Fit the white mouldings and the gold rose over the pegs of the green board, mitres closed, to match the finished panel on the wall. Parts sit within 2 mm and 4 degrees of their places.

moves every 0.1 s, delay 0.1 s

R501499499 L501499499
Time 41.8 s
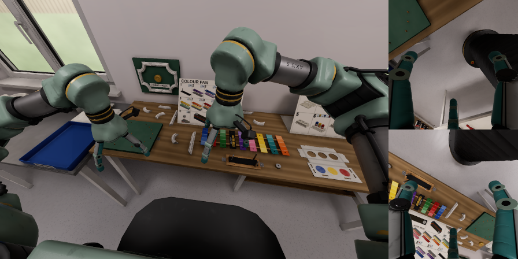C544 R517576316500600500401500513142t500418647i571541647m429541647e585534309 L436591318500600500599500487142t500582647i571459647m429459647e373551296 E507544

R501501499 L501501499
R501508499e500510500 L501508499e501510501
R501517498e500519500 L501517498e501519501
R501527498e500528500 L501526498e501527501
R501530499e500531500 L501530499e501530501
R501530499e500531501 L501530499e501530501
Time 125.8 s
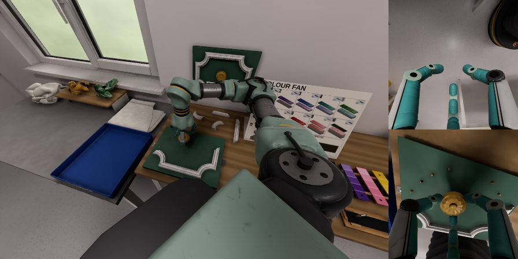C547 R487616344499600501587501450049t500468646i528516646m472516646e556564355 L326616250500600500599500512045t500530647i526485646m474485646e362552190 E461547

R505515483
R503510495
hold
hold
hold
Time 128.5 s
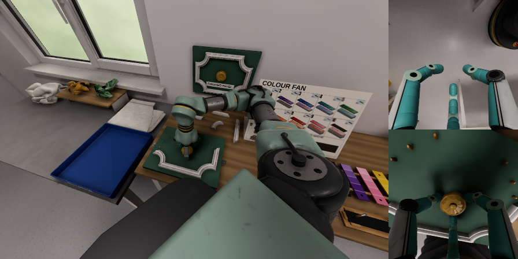C547 R490625335499600500587500451051t500466646i529516646m471517646e558570354 L326616250500600500599500512045t500530647i526485646m474485646e362552190 E461547

Rt500492500i508505500m493504500
Rt500492500i509506500
Ri508505500m495503500
Ri506504500
hold
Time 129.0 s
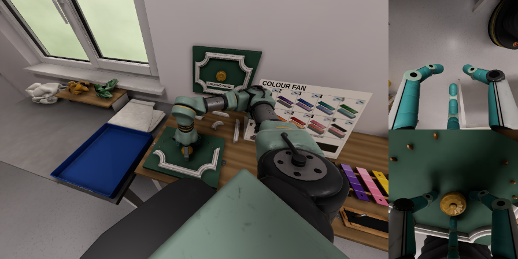C547 R490625335499600500587500451069t500458646i537522646m464521646e558570354 L326616250500600500599500512045t500530647i526485646m474485646e362552190 E461547

Ri503502501
R502499500i501501501
R502492499
R502481499i500500501
R507472506500506500500t500501500i499499500m501499500
R516471520501516500500t500505499i494496499m506497499
R526478534500528500500t500502500i497498499m502499500
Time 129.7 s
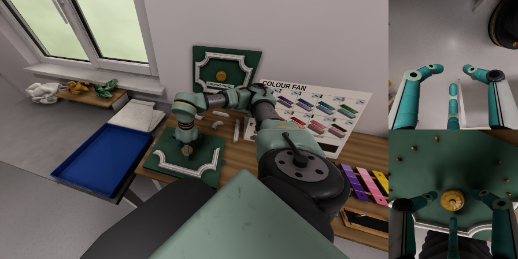C547 R491621335499600500587501450072t500457646i540523647m463521646e559568354 L326616250500600500599500512045t500530647i526485646m474485646e362552190 E461547

R533487545500536500500t500500501i499500500m500500501
R536495551499540500500t500503500i496498500m504498500
R537498555500542500500t500502500i497498500m501499500
R537499556500542500500t500503500i496497500m502499500
R538500555500542500500t500502500m503498500
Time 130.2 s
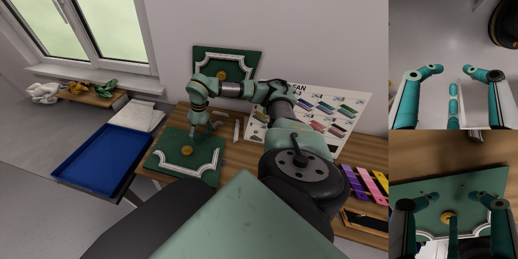C547 R502615352499600500556500417063t500461646i536521646m467519646e574563350 L326616250500600500599500512045t500530647i526485646m474485646e362552190 E461547

R538500553501542500500t500505499i495497499m506496499
R538501551501541499500t500501500i499500500m501499500
R535503546501538499500t500504499i495497499m504497499
R530506539500532500500t500500501i499499501m499501501
R522510528500523500500t500502500i497498500m503498500
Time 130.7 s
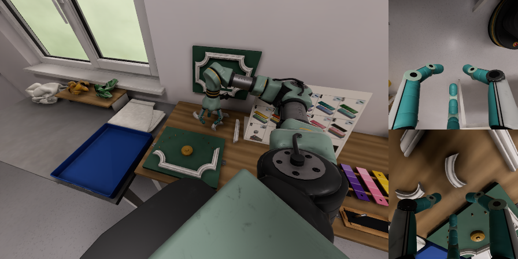C547 R520616378500600500490500401053t500465646i531518646m471516646e582561346 L326616250500600500599500512045t500530647i526485646m474485646e362552190 E461547

R513513517501514500500t500499501i500501501m498501501
R506512507
Rt500499500i501501500
Rm499501500
R500499499
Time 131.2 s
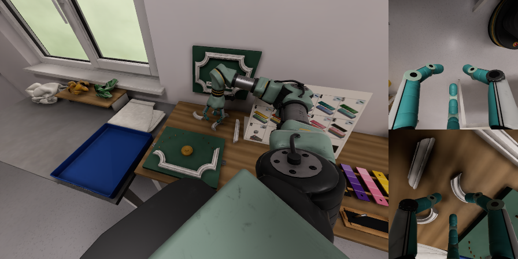C547 R526621386499600500468500405053t500465647i529517647m471517647e583563345 L326616250500600500599500512045t500530647i526485646m474485646e362552190 E461547

hold
hold
R505505496500495500500
R509511492500491500500
R511517492500491500500
R507519493t500503500i497498500m502499500
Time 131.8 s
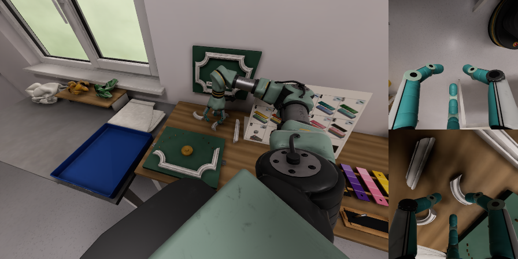C547 R527623385500600500473500404053t500465646i530518646m470517647e585563344 L326616250500600500599500512045t500530647i526485646m474485646e362552190 E461547

R503517496500498500500t500503499i496497499m505497499
R501513498t500503500i498498500m502499500
R501507499t500503500i497498499m504498499
Rt500500501i500500501m499500500
hold
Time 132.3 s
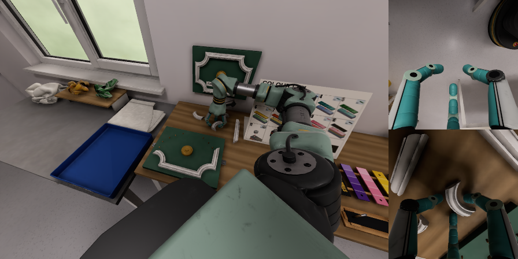C547 R528630383500600500477500403046t500469646i527515646m474515646e586565343 L326616250500600500599500512045t500530647i526485646m474485646e362552190 E461547

Rt500503500i498499500m503498500
Rt500512500i490495500m510495500
R500499499t500512500i490494500m510495500
Rt500512500i490494500m510494500
Rt500501499i499499499m501500499
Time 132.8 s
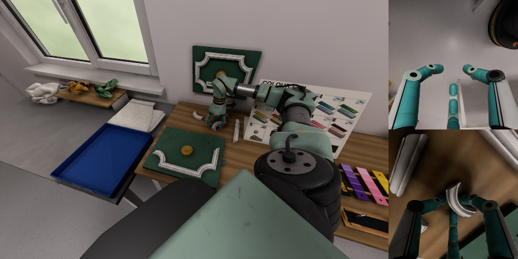C547 R528630383500600500477500403029t500478647i520511647m480511646e586565343 L326616250500600500599500512045t500530647i526485646m474485646e362552190 E461547

Rt500503498i495497497m503499498
hold
Rt500503498
Rm502500499
R501498499
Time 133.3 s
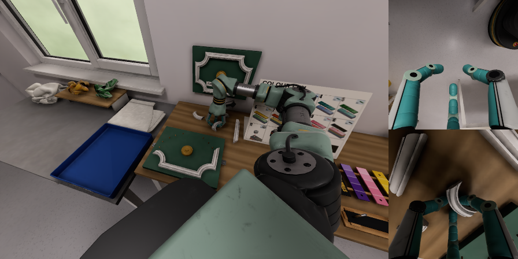C547 R528630383500600500477500403026t500480646i519511646m482510646e586565343 L326616250500600500599500512045t500530647i526485646m474485646e362552190 E461547

R501495500m502501499
R501485500
R501474500
R500463497
R498460492
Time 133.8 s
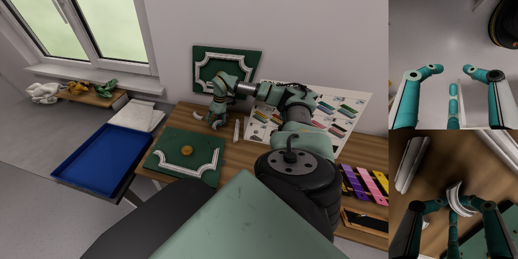C547 R528626384500600500477500403026t500480646i519512646m482510645e586564343 L326616250500600500599500512045t500530647i526485646m474485646e362552190 E461547

R497470486
R496484483i495495498m503501500
R497495487
hold
hold
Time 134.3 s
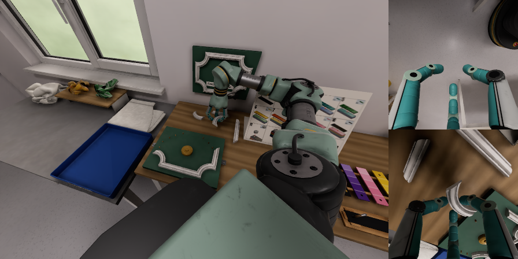C547 R527615379500600501477500403026t500480646i520511647m483510646e588560343 L326616250500600500599500512045t500530647i526485646m474485646e362552190 E461547

hold
R498499493500493500500
R496499486500486500500
R492499475500476500500
R490499468500469500500
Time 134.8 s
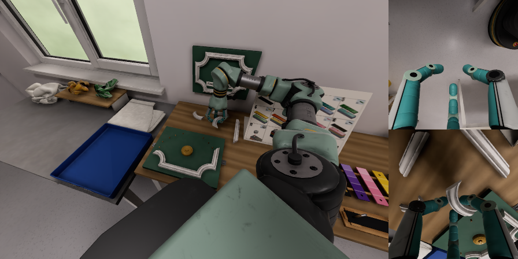C547 R526615376500600500487500401026t500480646i520511647m483510646e588560342 L326616250500600500599500512045t500530647i526485646m474485646e362552190 E461547

R488498462500463500500
R487497461500461500500t500501500i494496497m502501499
R487497460500461500500
R488498460500461500500
R489499460499461500500
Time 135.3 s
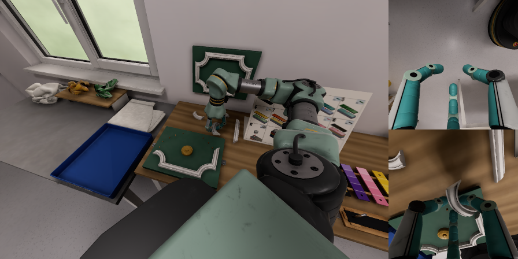C547 R520615360500600501542501409026t500480646i520511646m483511645e589559342 L326616250500600500599500512045t500530647i526485646m474485646e362552190 E461547

R491500461499462500500
R492503466499466500500
R493506473500472501500
R494510482500481501500
R497512489
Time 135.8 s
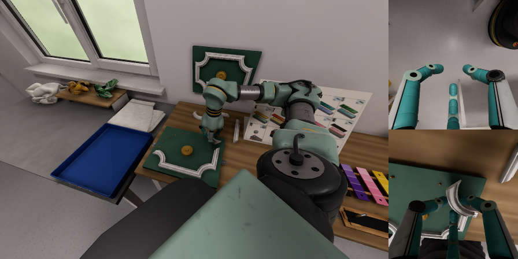C547 R517616346500600500579500439026t500480646i520511646m483511645e587560343 L326616250500600500599500512045t500530647i526485646m474485646e362552190 E461547

R499509495499496500500t500502499m501501500
hold
hold
hold
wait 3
R501501499501502500500
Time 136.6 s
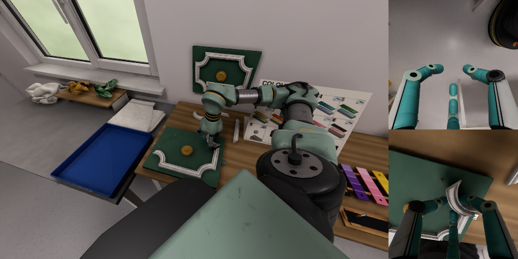C547 R516620344500600499585500447026t500480646i519511646m483511646e586562343 L326616250500600500599500512045t500530647i526485646m474485646e362552190 E461547

R502503498501503500500
R502506498
R501507498
R501506498
R502504498
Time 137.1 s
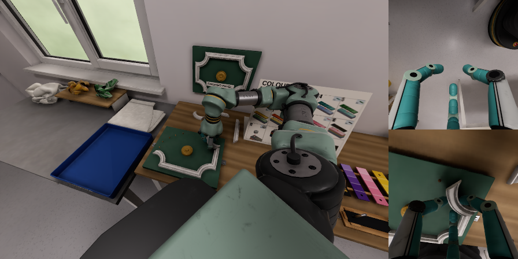C547 R516622343500600500583500445026t500480646i519511646m483511646e587562343 L326616250500600500599500512045t500530647i526485646m474485646e362552190 E461547

R502504498
R501505498
R501507498
R500507499
R501506500
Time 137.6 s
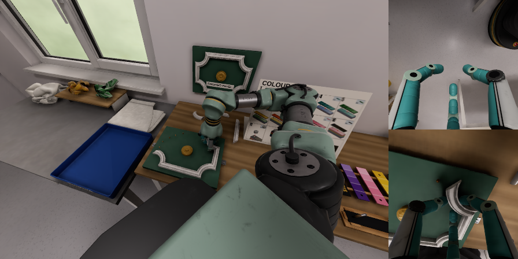C547 R516625343500600500583500445026t500480646i519511646m483511646e587563343 L326616250500600500599500512045t500530647i526485646m474485646e362552190 E461547

hold
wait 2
Rt500501500i497498499m501500500
R501501499t500500501i499500500m501500500
Rt500498500i501501500m499501500
Rt500496500i503501500m497502500
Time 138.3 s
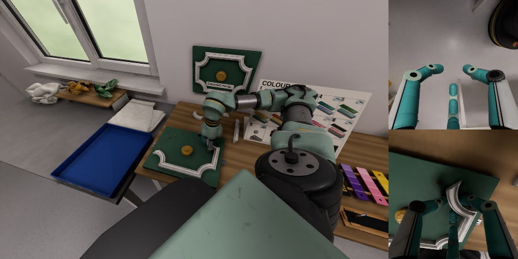C547 R516626343500600501583501445026t500480646i519512646m482510646e587564343 L326616251500600500599500512045t500530647i526485646m474485646e362552190 E461547

Rt500495500i504502500m496503500
Rt500493501i506503501m494504501
Rt500492501i506504501m493504501
Rt500492501i507504501m493504501
Rt500493501i506503501m493503501
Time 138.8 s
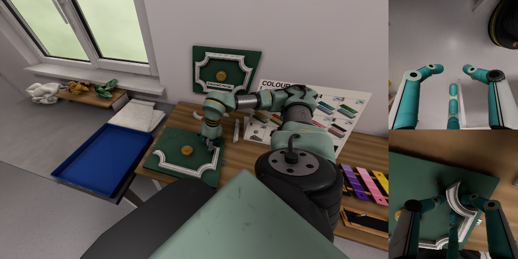C547 R516626343499600500583501445038t500473646i524514646m477514645e587564343 L326616251500600500599500512045t500530647i526485646m474485646e362552190 E461547

Rt500495501i505503502m494503502
Rt500500501i500500501m500500501
Rt500505499i495497499m505497499
R502493499
R503481499t500505499m505497499
R501470507500506500500t500502500
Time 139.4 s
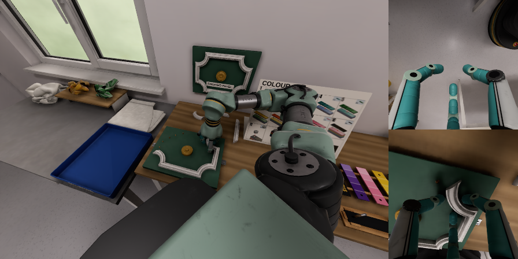C547 R516625343500600500583500445037t500473646i523513645m478513645e587564343 L326616251500600500599500512045t500530647i526485646m474485646e362552190 E461547

R496469519500518500500t500499501i501500501m499501501
R490477533500530500500t500495501i504502501m495503501
R485488544499538500500t500495501i505503502m494503502
R484496550500541500500t500496500m495503501
R484500551500543500500
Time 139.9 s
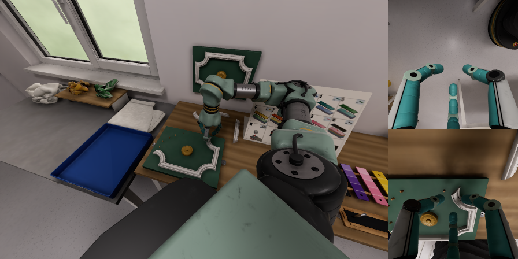C547 R514615353500600500564500423041t500471647i524514646m476514646e584562345 L326616250500600500599500512045t500530647i526485646m474485646e362552190 E461547

R485499550501543500500t500498500i502501500m498501500
R486496550500543500500
R486496550501543500500t500498500i502501500m498501500
R486497551501543500500
R486499551501543500500t500498500i502501500m498501500
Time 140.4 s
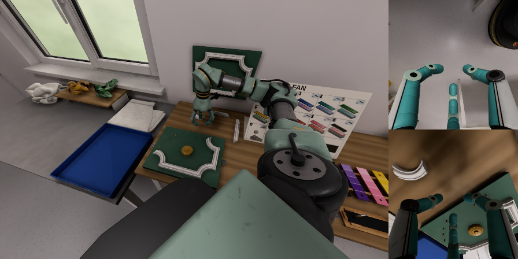C547 R507615375500600499503499400048t500468646i528516647m472516647e572565350 L326616250500600500599500512045t500530647i526485646m474485646e362552190 E461547

R486499551501543500500
R487502547500540500500
R488506542501535500500e463499509
R492512531501526500500e470503506
R496515519501516500500e480505503
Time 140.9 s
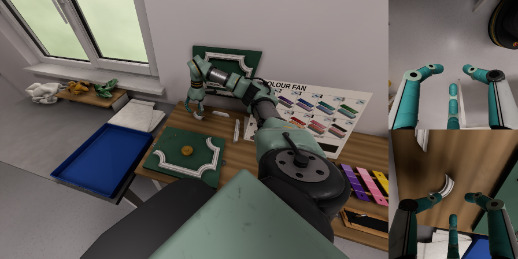C547 R500616397500600499444499417052t500466646i529517647m471517647e557566355 L326616250500600500599500512045t500530647i526485646m474485646e362552189 E461547

R499513508
R500508502501502500500
hold
hold
hold
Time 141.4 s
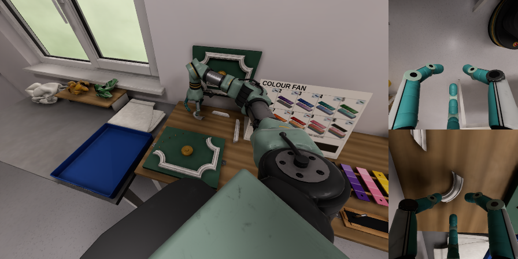C547 R499621402500600500432500426052t500466646i529517647m471517647e552568355 L326616250500600500599500512045t500530647i526485646m474485646e362552189 E461547

hold
R506505495500502500500
R510512490500503500500
R510519490500503500500
R507520493i499499500m501499500
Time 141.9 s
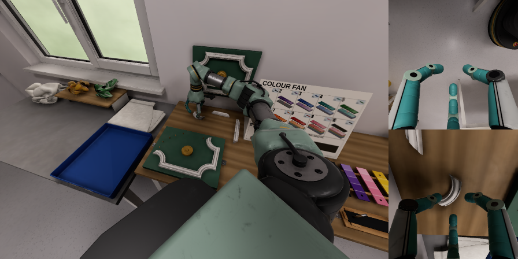C547 R501623401500600500431500427052t500466646i529517647m471517647e554569355 L326616250500600500599500512045t500530647i526485646m474485646e362552189 E461547

R503518497t500504499i494497498m505497498
R502513499t500502500i498499500m502499500
Rt500503500i496498499m504498499
R501502499t500499501i501500501m499501501
Rt500500501i501501500
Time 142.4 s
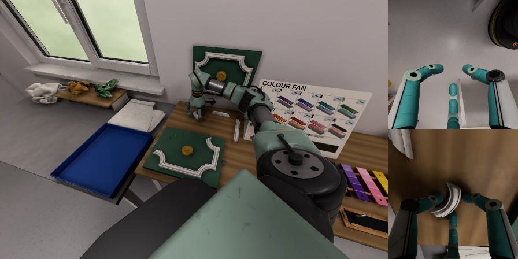C547 R502630399500600500430500428045t500469646i526515646m474515646e556573353 L326616250500600500599500512045t500530647i526485646m474485646e362552189 E461547

Rt500507500i494497500m506497500
Rt500512500i490494500m510494500
Rt500513500i490494500m510494500
Rt500512500i490494500m510494500
Rt500502499i498499499m502499499
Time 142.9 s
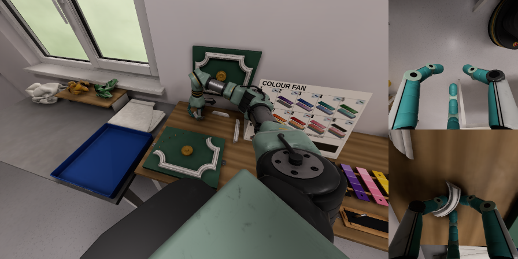C547 R502630399500600500430500428028t500478647i519511647m481511647e556573354 L326616250500600500599500512045t500530647i526485646m474485646e362552190 E461547

Rt500503497i496496497m503497497
Rm502497497
Ri498496497m501497498
R500499499i499497498m500498499
R501498499
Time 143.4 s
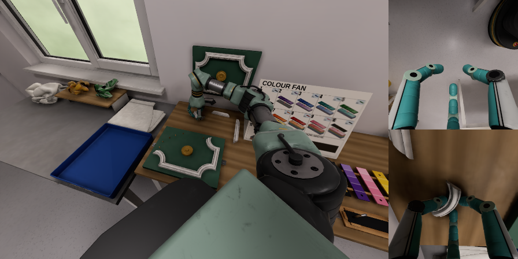C547 R502630399500600500430500428025t500478646i517511646m484510646e556573354 L326616250500600500599500512045t500530647i526485646m474485646e362552190 E461547

R501490499
R501479499
R499466498
R497459496t500505498i499496499
R494463492
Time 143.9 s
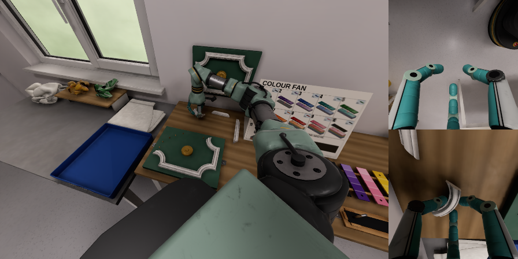C547 R502623399500600500430500428025t500478646i517511645m483510645e557570354 L326616250500600500599500512045t500530647i526485646m474485646e362552189 E461547

R492476488
R492489488
hold
hold
Rt500504498i499496499m499498500
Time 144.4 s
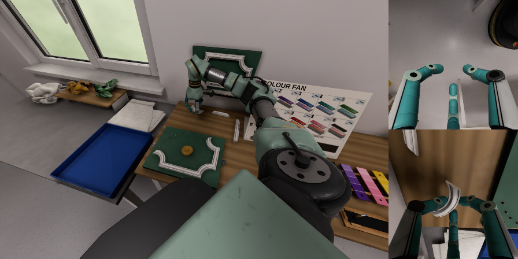C547 R499615395500600500430500428025t500478646i517510645m483510645e556565355 L326616250500600500599500512045t500530647i526485646m474485646e362552189 E461547

hold
hold
R496499491500494500500
R490498483500486500500
R482498472500474500500
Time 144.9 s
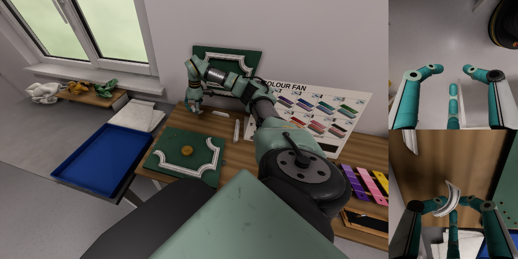C547 R498615394500600500433500426026t500478646i517510645m483510645e556565355 L326616250500600500599500512045t500530647i526485646m474485646e362552189 E461547

R477498464500466501500
R474498458500460501500
R473498456500458500500
R472498455500457500500
R471498454500458500500
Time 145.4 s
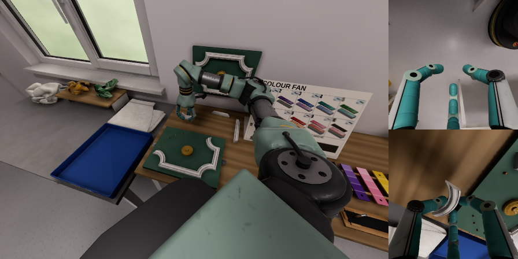C547 R489615380500600500474500403026t500478646i517510645m483510645e555565355 L326616250500600500599500512045t500530647i526485646m474485646e362552189 E461547

R470499455500458500500
R470499457500459500500e473502503
R473504463500463500500
R478510469499470500500
R486515480499481500500
